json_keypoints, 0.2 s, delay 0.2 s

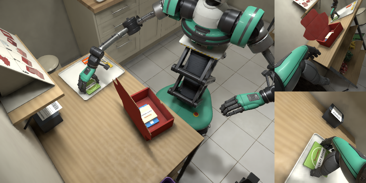R 651 -399 840, -1 0 -100, 99 -14 -1, 85, tips 16 -3 124, 21 97 126, 4 98 125, -13 97 122, -28 94 107. L 433 333 988, 17 -19 -97, -62 75 -25, 83, tips 15 2 124, 21 -96 126, 4 -95 126, -12 -96 121, -28 -97 106. Base. Camera 1070 293 1785, -47 -38 -80, -60 80 -3
{"right": {"points": [651.7, -399.0, 959.5, 598.5, -391.6, 840.0, 702.7, -406.3, 839.0], "thumb": [15.8, -2.7, 124.4], "index": [20.9, 97.4, 125.6], "middle": [3.9, 97.5, 124.8], "ring": [-12.8, 97.4, 121.6], "little": [-28.0, 93.9, 107.1]}, "left": {"points": [412.5, 355.5, 1103.7, 400.9, 371.8, 974.6, 464.6, 294.7, 1000.4], "thumb": [14.7, 2.5, 124.3], "index": [20.8, -96.3, 125.6], "middle": [3.9, -95.4, 125.7], "ring": [-12.2, -95.9, 121.1], "little": [-27.5, -97.2, 106.0]}, "base": [0.0, 0.0, 0.000]}

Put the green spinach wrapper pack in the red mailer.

{"right": {"points": [652.4, -398.5, 1013.6, 606.8, -392.0, 894.0, 696.1, -404.7, 893.3], "thumb": [15.0, 16.0, 125.1], "index": [20.8, 89.7, 126.7], "middle": [4.1, 91.6, 124.9], "ring": [-12.6, 94.0, 122.3], "little": [-28.1, 93.9, 107.1]}, "left": {"points": [412.5, 355.6, 1103.8, 400.8, 372.0, 974.6, 464.5, 294.7, 1000.5], "thumb": [14.8, 2.7, 124.3], "index": [20.7, -95.8, 125.6], "ring": [-12.1, -96.0, 121.1], "little": [-27.5, -97.4, 106.0]}, "base": [0.1, -0.1, 0.000]}
